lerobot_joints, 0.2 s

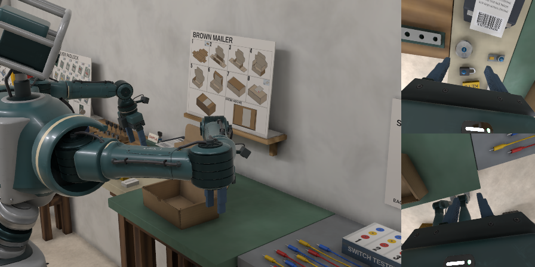R joints 98 64 -99 117 93 -87 56, 399 -271 140, 0 0 -100, -6 -100 0, 40. L joints 89 53 -97 66 91 -71 10, 595 411 104, 22 -2 -97, -7 -100 0, 80. Torso joints 369. Base. Camera -481 -1338 768, 59 75 -30, 78 -62 -2
{"right_j1.pos": 98.3, "right_j2.pos": 64.0, "right_j3.pos": -99.0, "right_j4.pos": 117.4, "right_j5.pos": 92.6, "right_j6.pos": -86.8, "right_j7.pos": 56.3, "right_grip.pos": 36, "left_j1.pos": 89.5, "left_j2.pos": 52.8, "left_j3.pos": -96.7, "left_j4.pos": 66.1, "left_j5.pos": 90.6, "left_j6.pos": -70.6, "left_j7.pos": 9.8, "left_grip.pos": 73, "t1.pos": 369.3, "forward.pos": 0.0, "left.pos": 0.0, "turn_left.pos": 0.0}

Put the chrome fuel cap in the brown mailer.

{"right_j1.pos": 98.3, "right_j2.pos": 64.0, "right_j3.pos": -99.0, "right_j4.pos": 117.4, "right_j5.pos": 92.6, "right_j6.pos": -86.8, "right_j7.pos": 56.3, "right_grip.pos": 36, "left_j1.pos": 89.2, "left_j2.pos": 52.9, "left_j3.pos": -96.3, "left_j4.pos": 64.9, "left_j5.pos": 90.1, "left_j6.pos": -69.7, "left_j7.pos": 8.5, "left_grip.pos": 73, "t1.pos": 369.8, "forward.pos": -0.1, "left.pos": 0.0, "turn_left.pos": 0.0}
